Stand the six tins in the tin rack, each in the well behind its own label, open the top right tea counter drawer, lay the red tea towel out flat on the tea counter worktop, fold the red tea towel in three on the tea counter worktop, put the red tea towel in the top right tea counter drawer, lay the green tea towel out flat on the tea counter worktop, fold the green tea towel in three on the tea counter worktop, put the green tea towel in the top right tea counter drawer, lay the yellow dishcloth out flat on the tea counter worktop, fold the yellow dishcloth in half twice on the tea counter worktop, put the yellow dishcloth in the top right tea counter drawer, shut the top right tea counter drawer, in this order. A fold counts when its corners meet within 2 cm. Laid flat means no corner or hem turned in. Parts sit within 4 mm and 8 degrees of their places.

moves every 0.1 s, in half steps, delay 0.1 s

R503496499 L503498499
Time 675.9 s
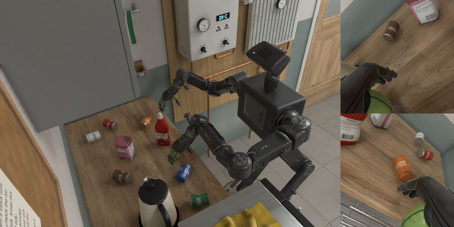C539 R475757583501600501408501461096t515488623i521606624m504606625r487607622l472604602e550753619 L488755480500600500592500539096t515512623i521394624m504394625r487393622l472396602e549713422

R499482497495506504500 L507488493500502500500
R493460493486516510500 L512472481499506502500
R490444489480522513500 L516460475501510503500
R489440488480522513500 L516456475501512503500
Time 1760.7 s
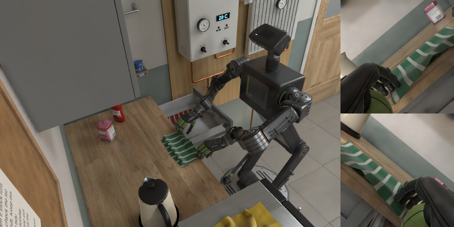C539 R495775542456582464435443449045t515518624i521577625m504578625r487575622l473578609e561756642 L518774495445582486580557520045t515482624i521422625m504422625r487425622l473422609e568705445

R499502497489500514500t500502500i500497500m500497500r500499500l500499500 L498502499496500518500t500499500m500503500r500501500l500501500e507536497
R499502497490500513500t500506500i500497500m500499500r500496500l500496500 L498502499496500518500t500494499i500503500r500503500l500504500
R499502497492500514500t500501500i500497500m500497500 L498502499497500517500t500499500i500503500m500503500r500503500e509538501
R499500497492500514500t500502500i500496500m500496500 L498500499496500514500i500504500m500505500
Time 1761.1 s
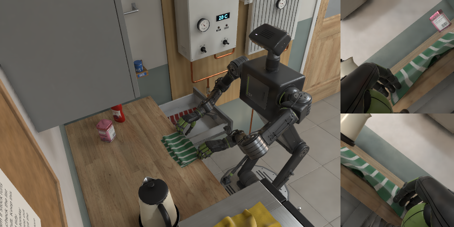C539 R494776541448574458442433454037t515523624i521574625m504575625r488572622l473575609e568760640 L516774495435574483572567519037t515477624i521426625m504425625r487428622l472426610e569713445

R499498497491502511500t500501500i500499500m499500500r500498500l500497500 L498498499497500512500t500496500m500501500r500503500l500503500e507524500
R498496496492502509500t501510498i500496499m500499499r500498500 L497498498497500512500t500499501i500503500m500503500r500503500e509524496
R498496496493500507500t500503500i500496500m500496500r500495500l500495500 L497498498498500511500t500497500i500504500m500505500r500504500l500504500e512526496
R499496497497500505500t500502501r500496500 L498496499497500508500t500497500i500504500l500503500
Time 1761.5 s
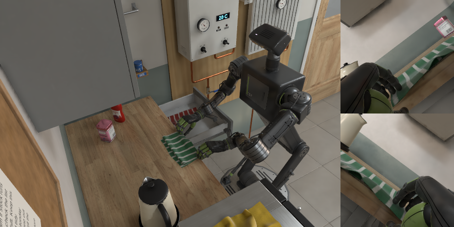C539 R493775541443568454446427458028t516528623i521569625m504572624r488569622l473571609e575764636 L515774495429568482566573517031t515475624i521430625m504429625r487432622l472429610e571718445

R499494497498500503500t499500502i500498501r500496500l500496500 L498494499t500496500i500504500m500505500r500504500l500504500e511514493
Rt499502500i500496500m500496500 Li500504500m500505500e514512490
R499494497500500500500t500504500i500495500m500496500r500497500l500496500 L499496497t500497500i500502500m500501500r500504500l500504500
R499492497503500495500i500495500m500496500 L499494497503500495500t501488497i500506499m500504499r500504500l500505500e512502489
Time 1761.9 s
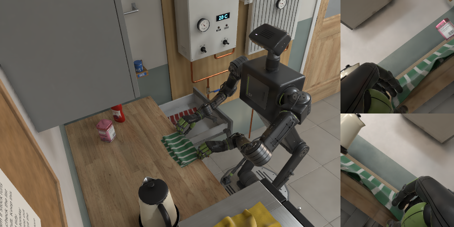C539 R492775540442567454447426459022t515529624i521565625m504567625r488565622l473567609e576765635 L514773495428567481565575517022t515471624i521434625m504434626r487436622l472433610e573720444

R499492497507500493500t500504500i500496500m500496500r500496500l500496500 L498492499505500489500t500496500i500505500m500506500e515500483
R499490497508500491500i500497500m500496500 L498492499504500486500t499499501m500505500e515498483
R499492497509500489500t500503500i500496500m500496500r500497500l500497500 L500492500504500486500t500499500i500502500m500501500r500503500l500503500e511494486
R499490497510500487500t500501500i500499500m500498500r500497500l500497500 L498494499504500486500t501484495i500509497m500505498r500504500l500504500e507490488
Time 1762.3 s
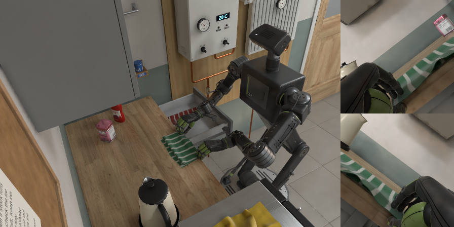C539 R492774540447573458442432455014t515533624i521561625m504562625r488561622l473563609e566761638 L514772494435574483571568519013t515466624i521439625m504437626r487439622l472438610e576720440

R501490498510500487500t501511497i500494498m500498499r500496500l500496500 L498492499504500486500t503474490i500514495m500508497r500504500
R501490498510500487500t502522492i500489496m500495498r500496500l500496500 L500490500503500483500t502478490i499513495
R502490497510498487500t503526489i499486495m500493498 L503494499503500483500i499514495m501506498r500502500l500502500
R502490497508498491500t502519491m500494498r500498500 L501496498503500488500t501485493r500502500
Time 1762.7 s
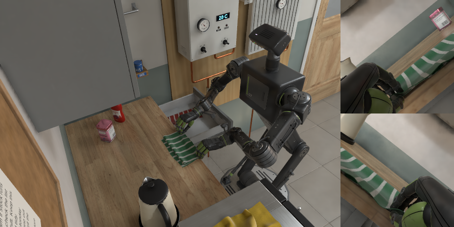C539 R492772540454581463436441450000t516544622i521556624m504560624r488556622l473558609e556756640 L513771495443581485578559520000t516454620i521440625m504442624r487443622l472441610e577716438

R501492498507500493500t502518491m500494498l500499500 L501496498504500490500
R501492498504500493500t503519491i500488495r500498500l500498500 L503496499503500492500t501485493i499515495m500506498r500502500l501502500
R501492498503500495500m501493498 L503494499501500494500t501484493
R501494498i500487495 L501496498500500496500
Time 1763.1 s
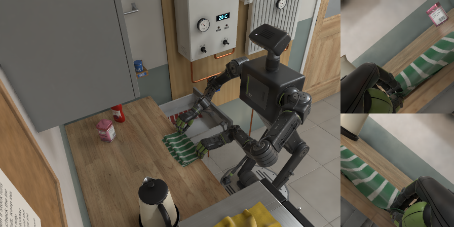C539 R491771539458584467434446448000t516544622i521556624m504559625r488554622l473556609e552754640 L513770495448584486581554521000t517454621i521441625m504443624r487446622l473444610e577714438

Rt502519491r500499500 Lt502483492i499516494m500506498r500501500l500501500
Rm500493497l500499500 Li499517494r500502500l500502500
Rt502520491i498487495r500499500 L503500499
hold
Ri499486495 Lt502482491
Rt502520490m500492497r500499500l499499500 Lm501506497
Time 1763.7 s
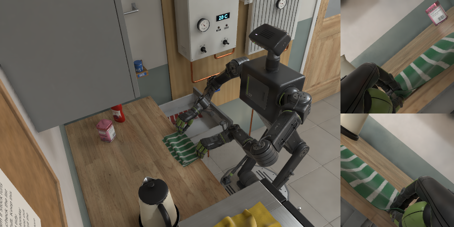C539 R491771539458585467434447448000t516544622i521556625m504559625r488553622l473555609e552754640 L513769495448585486582553521000t516454621i521441626m504445624r487448622l473446610e577713437

Ri499485494
Rt502521490r500499500
Rl500499500
Rm501493497r500499500
R503496499e503488499 L503500499
R500490500503498499500e494482501 L499494497501502498500
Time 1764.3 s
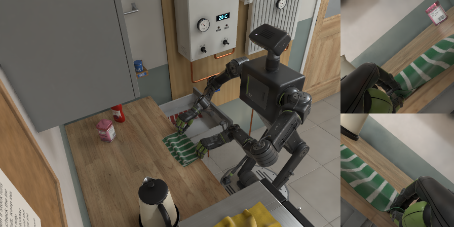C539 R491771539458585467433447448000t516545622i520556625m504557625r488551622l472553609e552753640 L513769495448585486582553521000t517454621i521441626m505445624r487448622l473446610e577713438

R500482500504496498500 L498486496502504497500
R498480499505496496500m500492497 L497482493501504494500i499517494m500505498
R499476497505496496500 L496476495500506496500
R499476497502496497500i499484494 L494476494502504497500m500505498r500501500l500501500
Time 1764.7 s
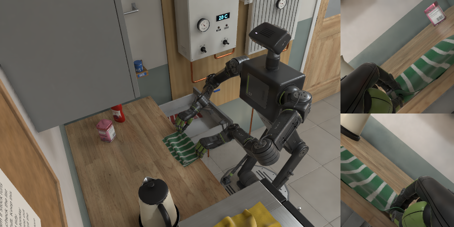C539 R491768539461586468434450445000t516545622i520556625m504557625r488551622l472553609e547749641 L512767494451586488584550520000t516454621i520442626m505445624r487448622l473446610e578709436

R498476499502498497500t502521490l500499500 L494480494502500497500i500517493
R497478498504498498500r500499500 L493480493500500496500t502481491m500505498
R493478496504500498500t503522489 L492480495500500496500
R492478495502500497500i501483493 L492480495502500497500e499478497
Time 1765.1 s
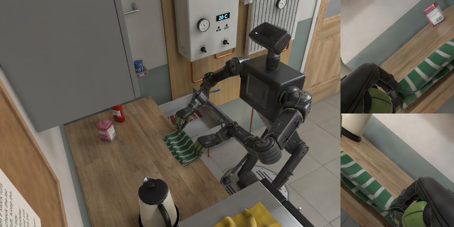C539 R490764539464588470433453442000t516545622i519556626m503556625r488551622l472552609e543747640 L511763493454588490586547519000t517454621i522442626m504446624r487449622l473447610e579705434

R493480493503500495500 L493480496502500497500i497517493m500506497r500501500e498478499
R491482492505500496500m501493497 L493480493500500496500l500501500e499476497
R491482492r500499500l500499500 L492482495500500496500e501484498
R494486494501500498500 L495488497m501505498e501492498
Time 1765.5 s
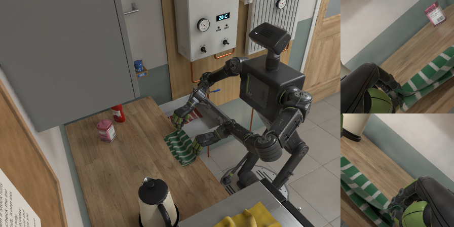C539 R487760538466590472432456441000t518547622i525554626m504553624r488550622l472552609e538745638 L508759492456589490587545519000t516454621i520442626m504446624r487450622l473447610e579701434

Ri495485494 Li500518493e500496500
hold
L503494499500500500500
Ri497484493m500495498
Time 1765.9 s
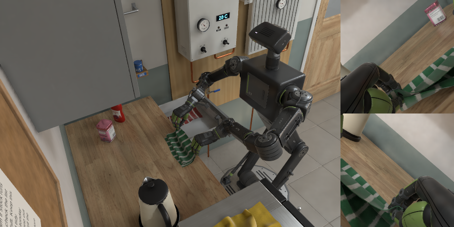C539 R487759537467590472432457441000t517547622i523555626m504553624r488549622l472551609e538744637 L508758492457590491588544519000t516454622i521442626m504446624r487450622l473448610e579700434

Ri497484493 Lt502481490
hold
hold
R502500501 L504504500500500504500
R500502500 L506512501498500511500
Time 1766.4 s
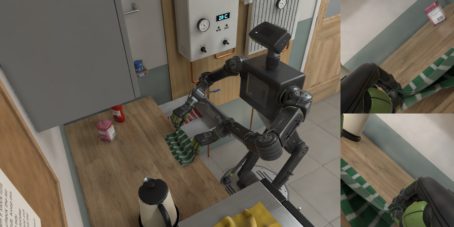C539 R487759537467590472432457441000t516547622i522555626m503552624r488549622l472551609e538744637 L508758492457590491588544519000t516454622i521442626m504446624r487450622l473448610e579701434

R500504500501500498500 L508516503497500512500
R501506498 L508514503496500514500
R501506498501500498500 L506514501496500514500
R501504498 L508514503497500512500
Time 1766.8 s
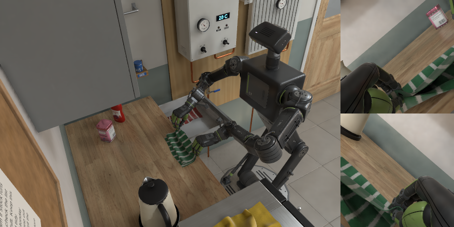C539 R486761537468591473431458441000t516547622i522555626m503552624r488549622l472551609e538745637 L509762492449585489583552518000t516454622i521442626m504446624r487450622l473448610e579707435

R501504498 L508514503497500512500
R503504499501500498500 L508514503499500513500e496520507
R503506499 L508514503498500515500
R501504498 L506512501497500512500t502481491
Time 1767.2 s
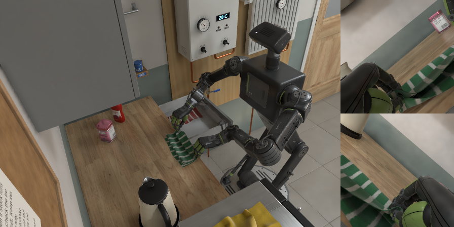C539 R486762537469591473431459441000t516547622i522555626m503552624r488549622l472551609e538746637 L509765492441580487578560517000t516454622i521442626m504446624r487450622l473448610e578712436

L502504501497500508500t501486494i499514495m500504498r500498500l500498500
L498500499t500501500i499505498m500498500r500493500l500495500
L497494498t499513502i500498499m500493501r500489500l500493500
L497492498t499515503i500497499m500492501l500491500
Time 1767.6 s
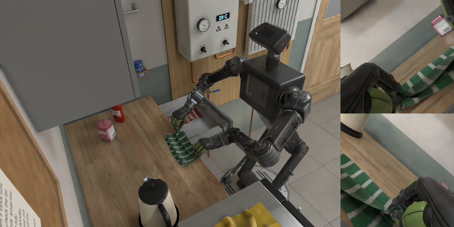C539 R486763537469591473431459441000t516547622i522555626m503552624r488549622l472551609e538746636 L509766493437577486575564516000t516455622i521442626m504445624r487445622l473445609e578713437

Lt499513502i500495500r500495500
Lt500505501i500497500m500498500r500498500l500495500
Li500499500
Lt500499500
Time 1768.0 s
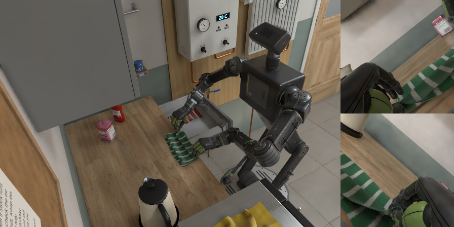C539 R486763537469591473431459441000t516547622i522555626m503552624r488549622l472551609e538746636 L508765492437577486575564516016t515469625i521438625m504438625r487438622l473436610e578713437

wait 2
L503494499
L503492499
L500490500
L500492500t500496500i500504500m500504500r500504500l500504500
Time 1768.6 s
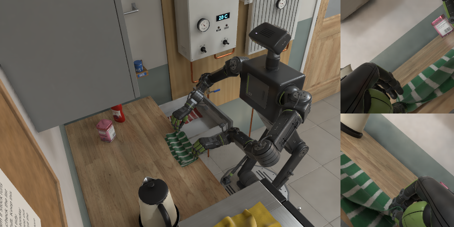C539 R486763537469591473431459441000t516547622i522555626m503552624r488549622l472551609e538746636 L508765492437577486575564516015t515468624i521438625m504438625r487438622l473436610e578712436

L504496500t500493498i500502499m500502499r500505500l500505500
L507500500t500496500i500504500m500504500l500505500
L509504501t500497500i500503500m500504500r500506500l500506500
L509504501r500505500l500506500
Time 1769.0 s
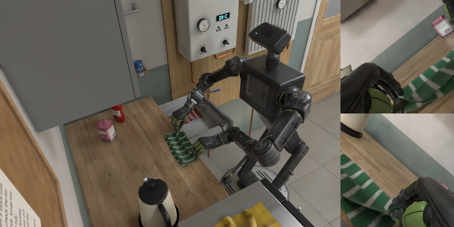C539 R486763537469591473431459441000t516547622i522555626m503552624r488549622l472551609e538746636 L509764493437577486575564516006t515463624i521441625m504442625r487443622l472441610e579713436

Lt500497500i500504500m500505500r500506500l500506500
Lt500497500i500504500m500505500r500506500l500506500
Lt500496500i500504500m500505500r500506500l500505499
Lt500496500i500504500m500505500
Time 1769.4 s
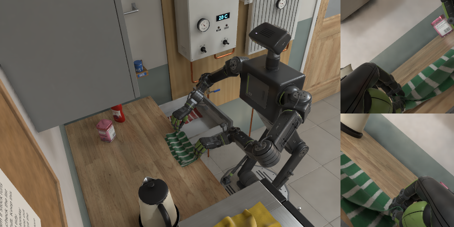C539 R486763537469591473431459441000t516547622i522555626m503552624r488549622l472551609e538746636 L509765493437577486575564516000t515461624i521446625m504448625r487451622l472449610e579713436

Lt500495500i500505500m500505500
Lt500494500i500506499
Lt500495499i500505499m500502499
Lt501484494i499509496m500505497
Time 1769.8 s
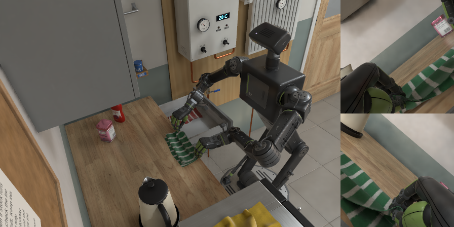C539 R486763537469591473431459441000t516547622i522555626m503552624r488549622l472551609e538746636 L509765493437577486575564516000t515461626i522447626m504451627r487453622l472451609e579713436

Lt502474489i498515494m501509496
Lt503466484i497518492m501510495
hold
hold
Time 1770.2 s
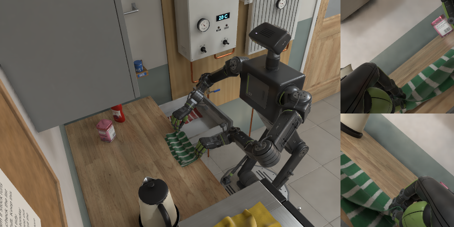C539 R486763537469591473431459441000t516547622i522555626m503552624r488549622l472551609e538746636 L509765493437577486575564516000t516460625i524449626m503454625r487453622l472451609e579713436

R498494499 L498492496502500497500t503468485
R495486497 L491482492503498492500
R493480496499500502500 L486474492502498489500i494518492e497466493
R492480495498500503500 L486474492503500488500e497460493
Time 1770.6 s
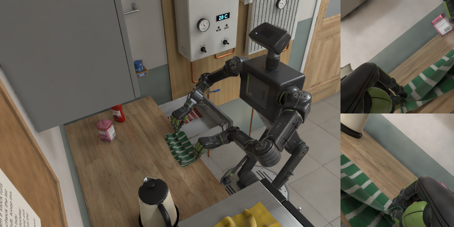C539 R485761536469591473431459441000t516547622i522555626m503552624r488549622l472551609e537745636 L508763492440579487577561518000t516458625i525448626m503454625r487453622l472451609e578709435

R492480495 L486474492503500488500
R492480495499500502500 L486472492502500489500
R492480495498500503500 L486472489502500489500
R494480494 L486474489503500488500
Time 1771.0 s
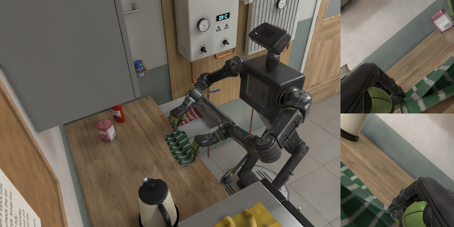C539 R482758535467590472431457441000t516547622i522555626m503552624r488549622l472551609e535745634 L505758490448584488582554518000t514457625i522447626m503454625r487453622l472451609e579702434

R494478494 L486474492503500488500
R492480495498500503500 L486472492504500490500
R495486497 L493480493503500492500
hold
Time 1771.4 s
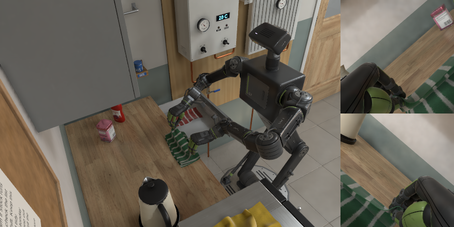C539 R480754534466589471432455442000t516547622i522555626m503552624r488549622l472551609e533744633 L501753488455589490586546520000t514457625i522447626m503454625r487453622l472451609e579697433

Lt504470486
hold
hold
Li497520491
R497488498 L497488498
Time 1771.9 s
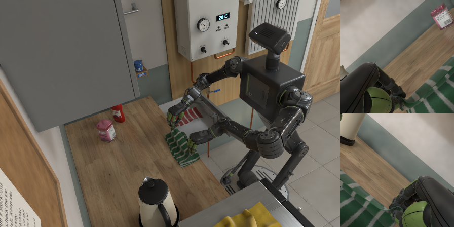C539 R480754534466589471432455442000t516547622i522555626m503552624r488549622l472551609e533744633 L501752488456589490587545520000t514457625i522447627m502454625r487453622l472451609e579696433

R492468495e492496495 L492470495e500476500
R486456492e475482484 L486456492e503468499
R485452490 L485452490499500502500e502466501
R485454490 L483454489
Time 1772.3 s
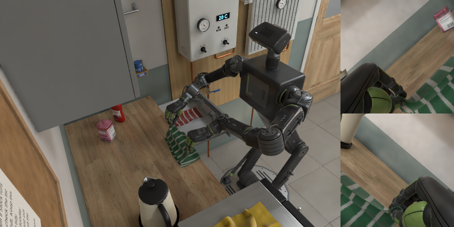C539 R477746533465589471432455442000t516547622i522555626m503552624r488549622l472551609e529741630 L498745487456589490587546520000t515457625i524447627m502454625r487453622l472451609e580691433

R485450490499500502500 L482450491501500503500
R483452489 L483452489
R484454488499500502500 L483454489
R484454488 L483454489499500502500
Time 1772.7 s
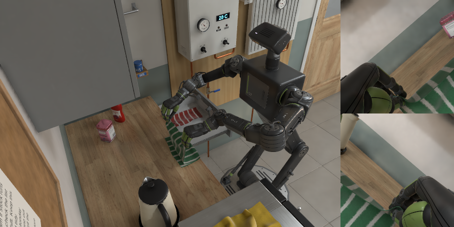C539 R473736531465589470432454442000t516547622i522555626m503552624r488549622l472551609e523738626 L494735485455589490586546519000t515457625i524447627m502454625r487453622l472451609e581685433

R483454489499500502500 L483454489e502472504
R482454491498500503500 L481454488499500502500e502472504
R483456489 L481456488500500504500e502480504
R481456488495500504500 L481456488499500506500e503484502
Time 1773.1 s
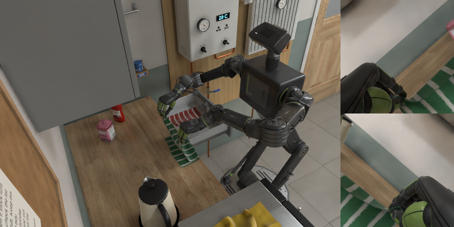C539 R468727528464588469433452443000t516547622i522555626m503552624r488549622l472551609e519734621 L489726482453588489586548519000t515457625i524447627m502454625r487453622l472451609e581680434

R480456487 L481458488500500504500e503482502
R479454489497500505500 L479456489500500504500
R479456489497500505500 L479456489499500506500
R479458489497500505500 L480456487499500506500
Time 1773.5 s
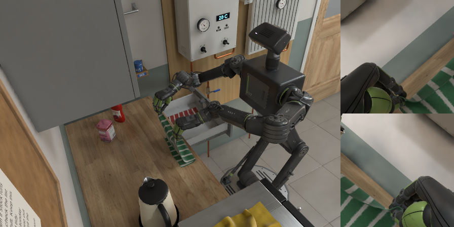C539 R463718526461586467435449444000t516547622i522555626m503552624r488549622l472551609e515731617 L484717480450586489584551519000t515457625i524447627m502454625r487453622l472451609e582676434

R480456487497500505500 L478458486500500504500
R480456487497500505500 L478458486500500504500
R480458487 L478456486499500506500
R480458487495500504500 L480458487499500506500e497484508
